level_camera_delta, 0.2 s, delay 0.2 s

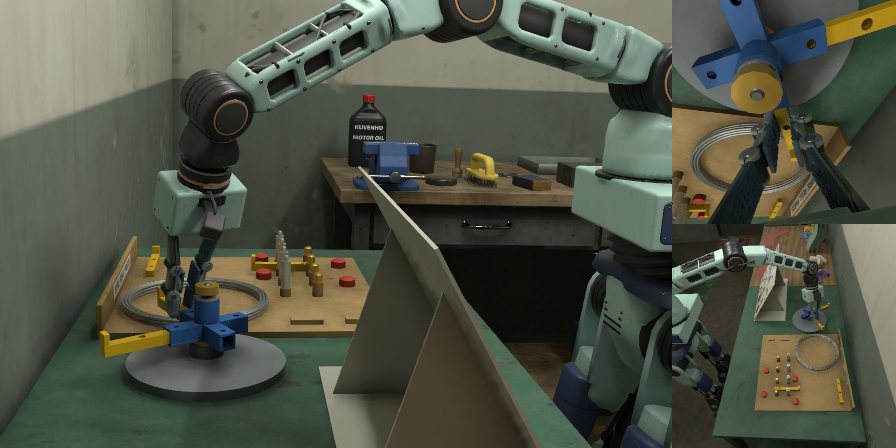R -191 325 1011, -20 93 29, -82 1 -58, 13. Base. Camera 1249, 1 21 98, 100 -4 0

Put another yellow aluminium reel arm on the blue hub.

R499500500500501501514 B500500500
